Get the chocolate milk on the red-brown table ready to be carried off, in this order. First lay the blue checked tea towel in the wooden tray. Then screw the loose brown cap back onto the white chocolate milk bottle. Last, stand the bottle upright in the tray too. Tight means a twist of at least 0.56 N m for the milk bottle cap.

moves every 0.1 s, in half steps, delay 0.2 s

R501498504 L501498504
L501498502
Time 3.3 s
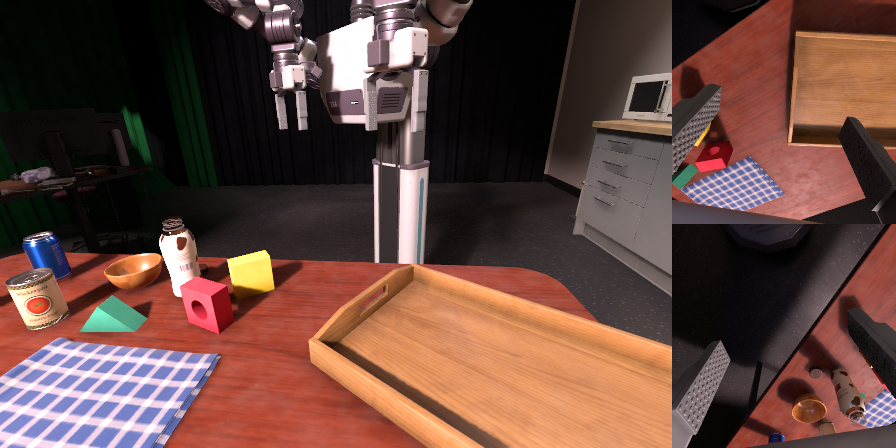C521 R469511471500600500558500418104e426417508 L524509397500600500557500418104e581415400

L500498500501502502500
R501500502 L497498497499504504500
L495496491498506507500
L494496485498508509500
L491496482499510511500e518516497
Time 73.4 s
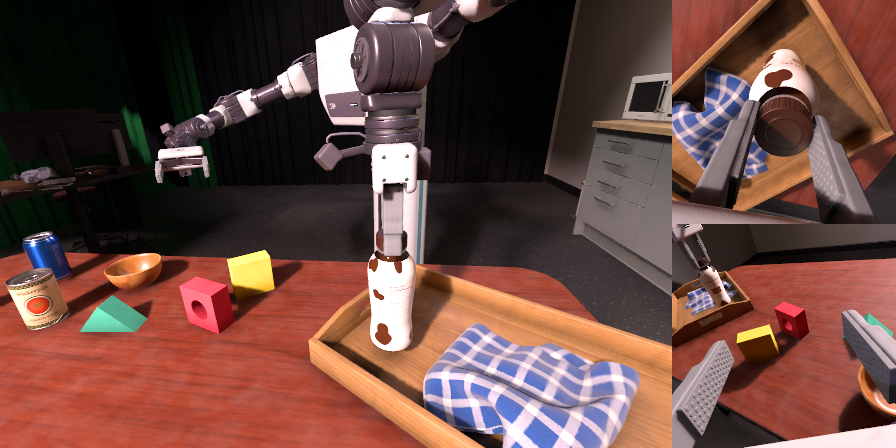C521 R404532438538523411408500460096e403496560 L515549347501600500510500599040e563454377

hold
hold
hold
hold
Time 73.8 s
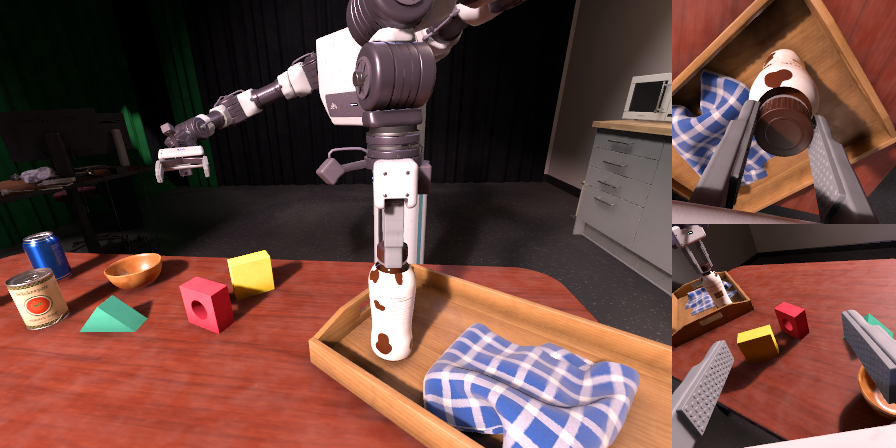C521 R404532438538523411408500460096e403496560 L516551347500600500510500599040e563455377

L499494504
L497494505
L495492505
hold
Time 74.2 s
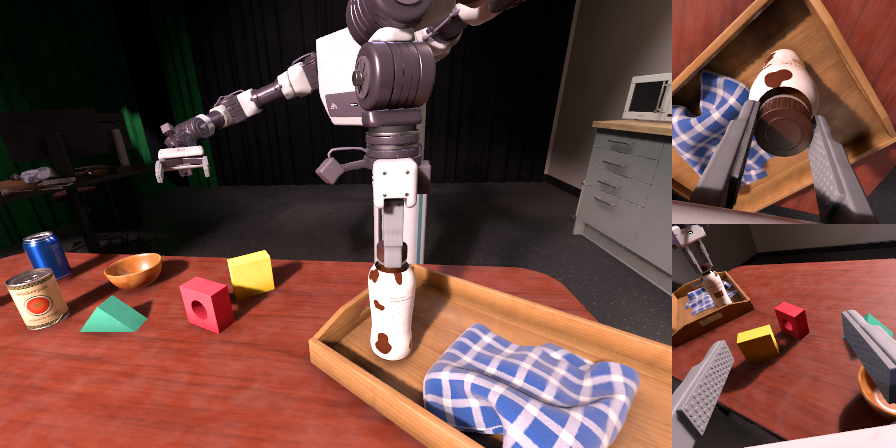C521 R404532438538523411408500460096e403496560 L515550347500600500510500599040e562455377

L499494504
hold
hold
L501496504
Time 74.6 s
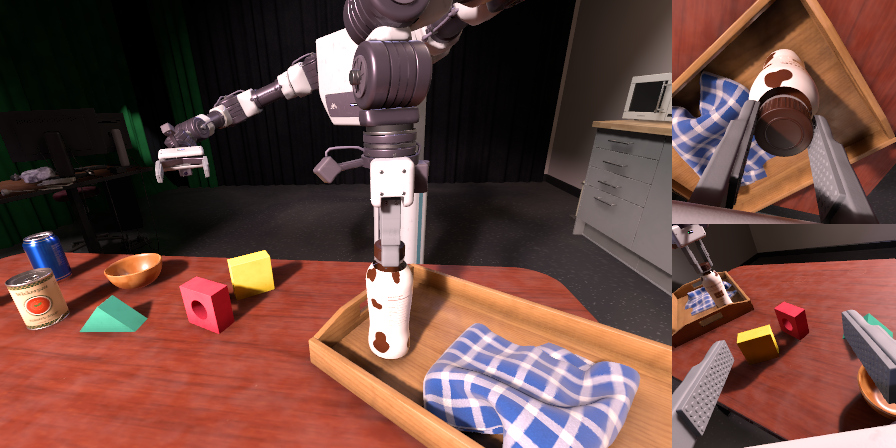C521 R404532438538523411408500460096e403496560 L515550347500600500510500599040e562455377

L501500504
L501504504
L501506504e495514497
L501506502e497520497
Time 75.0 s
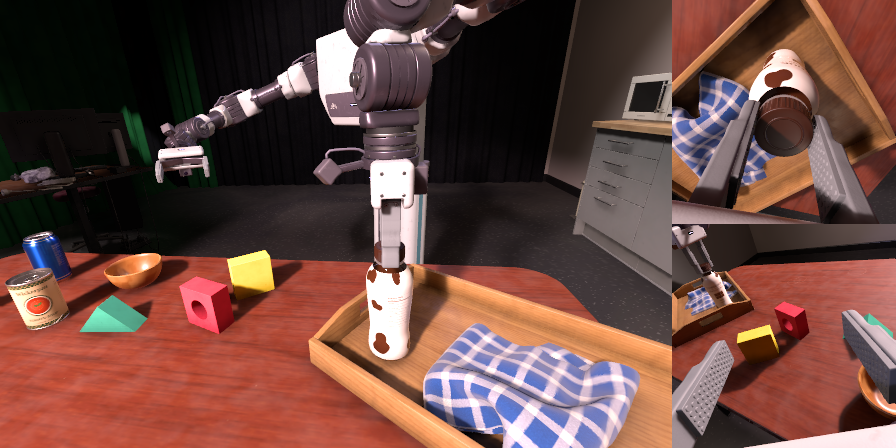C521 R404532438538523411408500460096e403496560 L515551347500600500510500599040e562455377

L501494504e489496499
Le492490500
hold
hold
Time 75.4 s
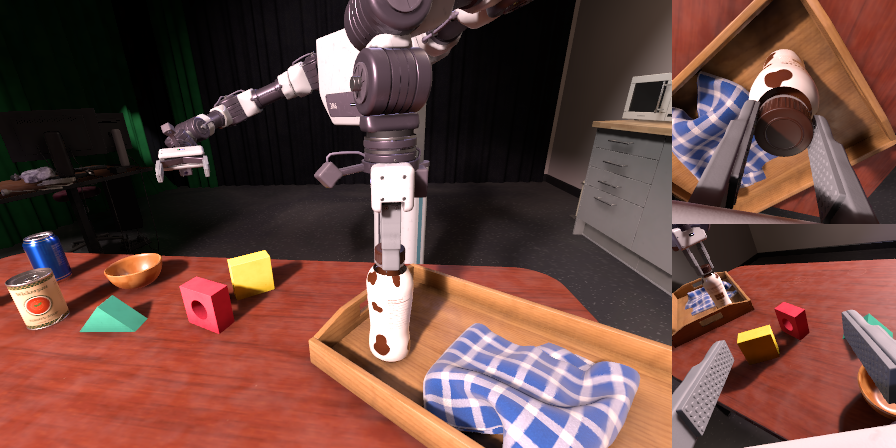C521 R404532438538523411408500460096e403496560 L515552347500600500510500599040e562456377

hold
hold
L501498502500500500527
L501498502
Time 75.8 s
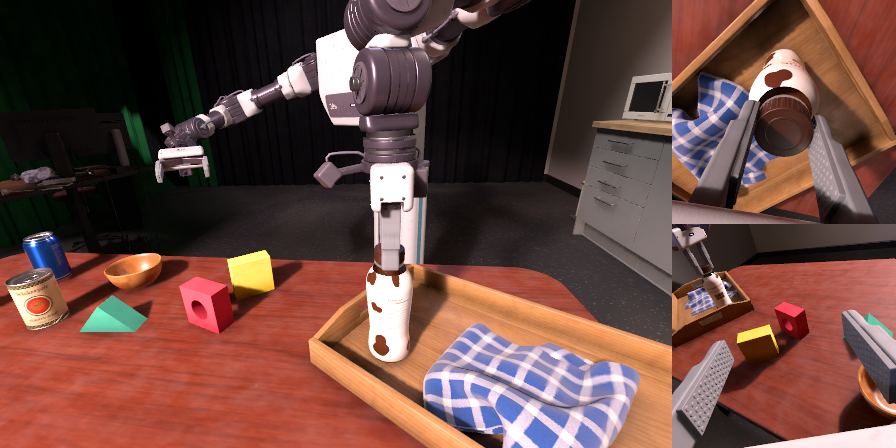C521 R404532438538523411408500460096e403496560 L515552347500600500510500599040e562456377

hold
hold
hold
hold
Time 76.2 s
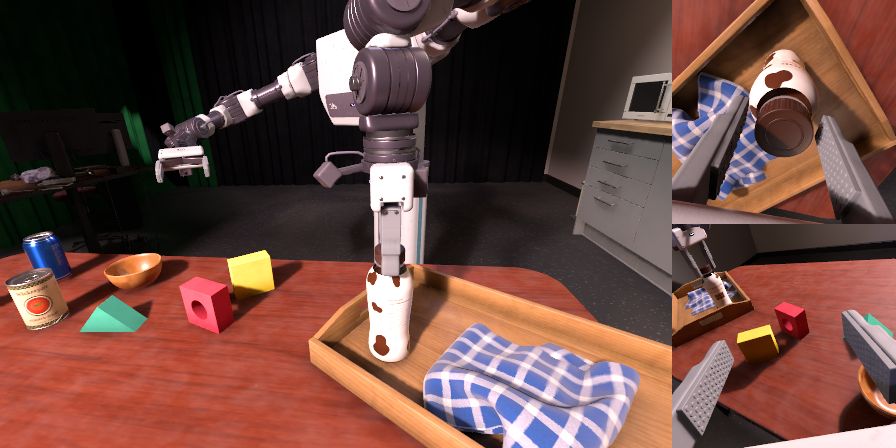C521 R404532438538523411408500460096e403496560 L515552347500600500510500599062e562456377

hold
L501490504
L501480504
L502462506
L503444512
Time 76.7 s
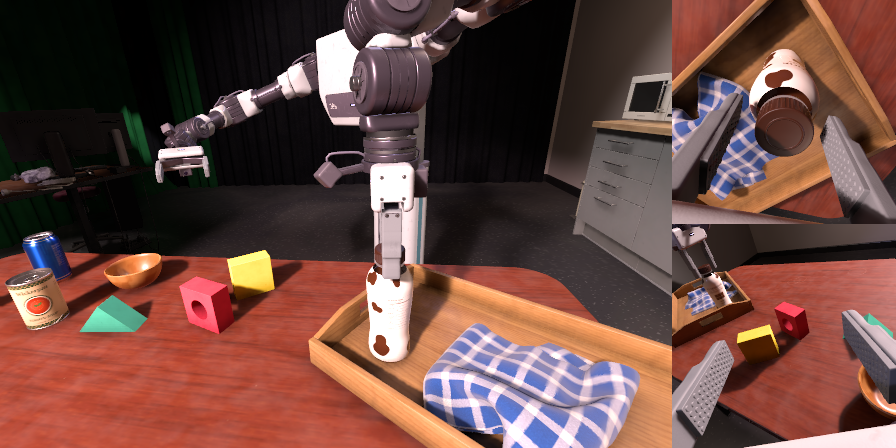C521 R404532438538523411408500460096e403496560 L515551347500600500510500599067e562456377

L508430529
L514424548
L516430558500500500500e533470514
L516442556e525460516
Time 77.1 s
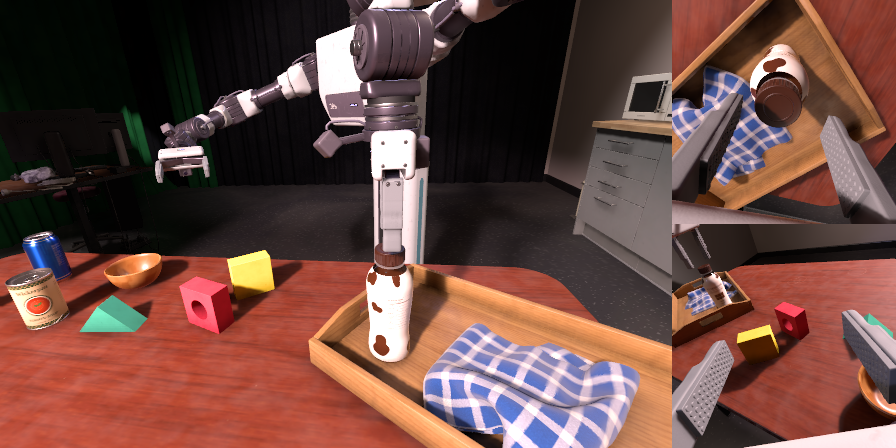C521 R404532438538523411408500460096e403496560 L515541350500600500510500599067e566453378

L512458542e514464513
L508472527e504476507
L504486515e497484503
hold
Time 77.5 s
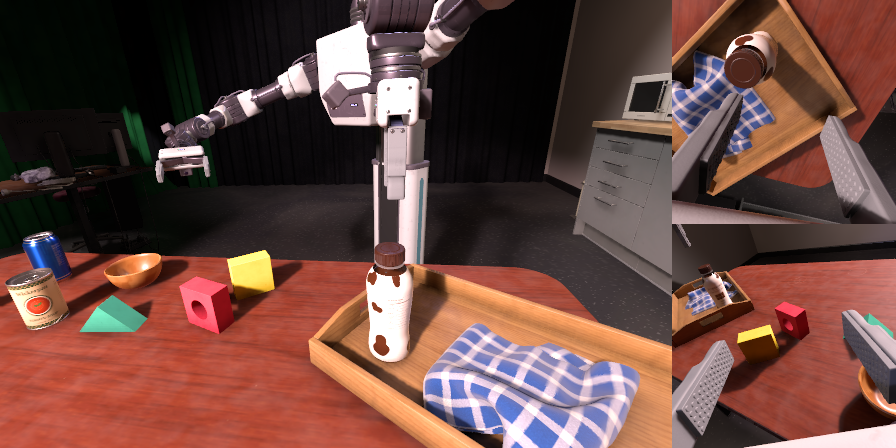C521 R404532438538523411408500460096e403496560 L518528360499600499510501599067e573447381

hold
hold
L501496504
hold
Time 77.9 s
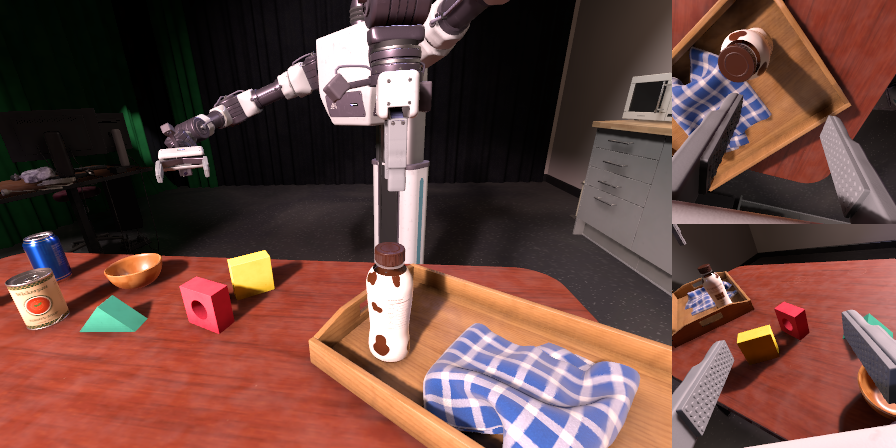C521 R404532438538523411408500460096e403496560 L519527362500600500510500599067e573445382

hold
hold
hold
hold
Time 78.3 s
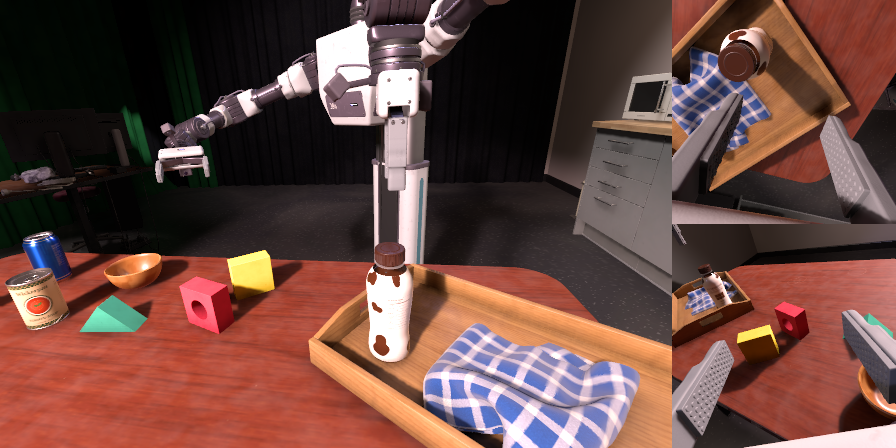C521 R404532438538523411408500460096e403496560 L519527362500600500510500599067e573445382

hold
hold
hold
hold
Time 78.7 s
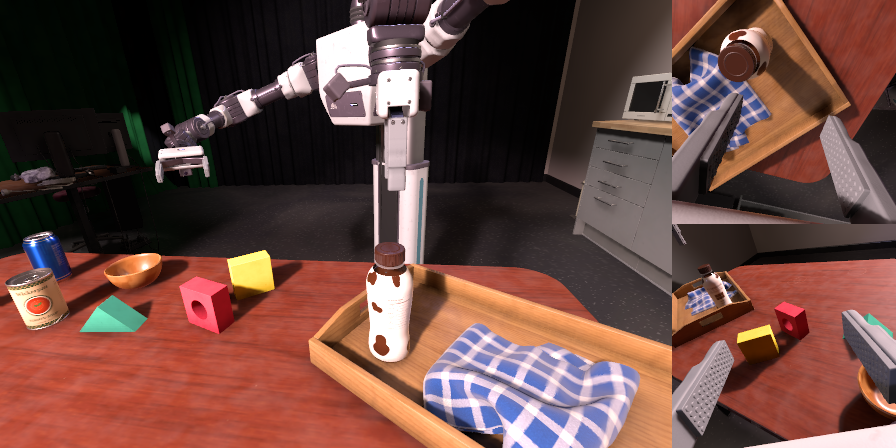C521 R404532438538523411408500460096e403496560 L519527362500600500510500599067e573445382

hold
hold
hold
hold
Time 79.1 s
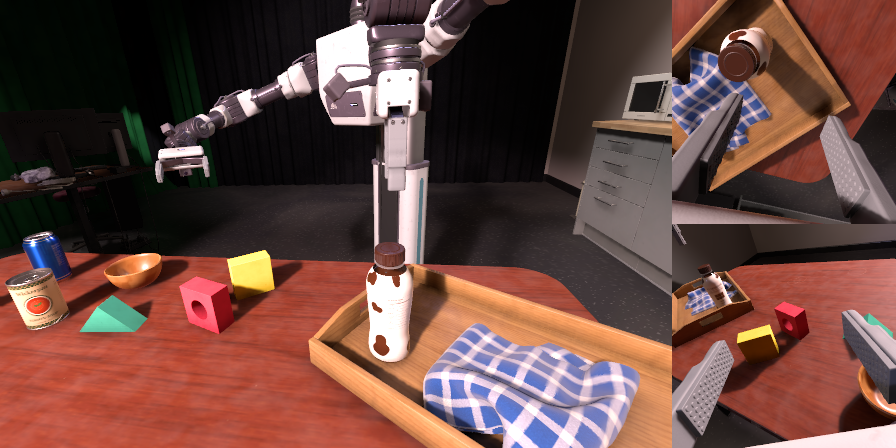C521 R404532438538523411408500460096e403496560 L519527362500600500510500599067e573445382

done
